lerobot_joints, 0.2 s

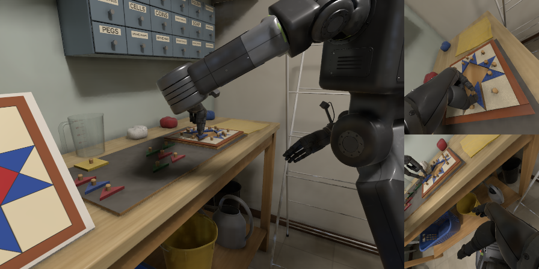R joints -16 26 -28 118 43 -45 57, 255 -8 -9, -21 87 -45, 91 0 -42, 96, tips 15 -12 123, 21 106 124, 4 106 125, -13 107 122, -28 104 102. L joints 38 53 -45 90 74 -54 -20, 497 281 56, 0 0 -100, -74 67 0, 0, tips 16 -36 124, 16 -58 126, 7 -44 68, -10 -41 61, -21 -40 55. Torso joints 396. Base. Camera -390 665 305, 88 -39 -26, -41 -91 -1
{"right_j1.pos": -15.9, "right_j2.pos": 25.6, "right_j3.pos": -28.1, "right_j4.pos": 117.7, "right_j5.pos": 42.7, "right_j6.pos": -45.5, "right_j7.pos": 57.2, "right_grip.pos": 100, "right_thumb_x.pos": 14.9, "right_thumb_y.pos": -12.0, "right_thumb_z.pos": 123.1, "right_index_x.pos": 21.1, "right_index_y.pos": 105.7, "right_index_z.pos": 124.2, "right_middle_x.pos": 3.9, "right_middle_y.pos": 106.2, "right_middle_z.pos": 125.3, "right_ring_x.pos": -12.6, "right_ring_y.pos": 106.7, "right_ring_z.pos": 121.6, "right_little_x.pos": -28.2, "right_little_y.pos": 104.4, "right_little_z.pos": 102.2, "left_j1.pos": 37.6, "left_j2.pos": 52.9, "left_j3.pos": -44.6, "left_j4.pos": 90.4, "left_j5.pos": 73.5, "left_j6.pos": -54.4, "left_j7.pos": -20.4, "left_grip.pos": 0, "left_thumb_x.pos": 15.9, "left_thumb_y.pos": -35.7, "left_thumb_z.pos": 124.3, "left_index_x.pos": 15.9, "left_index_y.pos": -58.4, "left_index_z.pos": 125.9, "left_middle_x.pos": 6.6, "left_middle_y.pos": -43.9, "left_middle_z.pos": 68.2, "left_ring_x.pos": -10.0, "left_ring_y.pos": -41.4, "left_ring_z.pos": 60.9, "left_little_x.pos": -21.4, "left_little_y.pos": -40.1, "left_little_z.pos": 55.2, "t1.pos": 396.3, "forward.pos": 0.0, "left.pos": 0.0, "turn_left.pos": 0.0}

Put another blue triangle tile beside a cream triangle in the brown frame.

{"right_j1.pos": -15.9, "right_j2.pos": 25.6, "right_j3.pos": -28.1, "right_j4.pos": 117.7, "right_j5.pos": 42.7, "right_j6.pos": -45.5, "right_j7.pos": 57.2, "right_grip.pos": 100, "right_thumb_x.pos": 14.9, "right_thumb_y.pos": -11.9, "right_thumb_z.pos": 123.1, "right_index_x.pos": 21.1, "right_index_y.pos": 105.6, "right_index_z.pos": 124.2, "right_middle_x.pos": 3.9, "right_middle_y.pos": 106.2, "right_middle_z.pos": 125.3, "right_ring_x.pos": -12.6, "right_ring_y.pos": 106.7, "right_ring_z.pos": 121.6, "right_little_x.pos": -28.2, "right_little_y.pos": 104.3, "right_little_z.pos": 102.2, "left_j1.pos": 38.3, "left_j2.pos": 52.4, "left_j3.pos": -44.6, "left_j4.pos": 89.0, "left_j5.pos": 76.5, "left_j6.pos": -55.4, "left_j7.pos": -25.8, "left_grip.pos": 0, "left_thumb_x.pos": 16.7, "left_thumb_y.pos": -40.8, "left_thumb_z.pos": 122.9, "left_index_x.pos": 16.7, "left_index_y.pos": -53.2, "left_index_z.pos": 124.5, "left_middle_x.pos": 6.5, "left_middle_y.pos": -43.8, "left_middle_z.pos": 68.8, "left_ring_x.pos": -10.1, "left_ring_y.pos": -41.6, "left_ring_z.pos": 60.7, "left_little_x.pos": -21.1, "left_little_y.pos": -40.1, "left_little_z.pos": 55.2, "t1.pos": 396.3, "forward.pos": 0.0, "left.pos": -0.1, "turn_left.pos": 0.0}
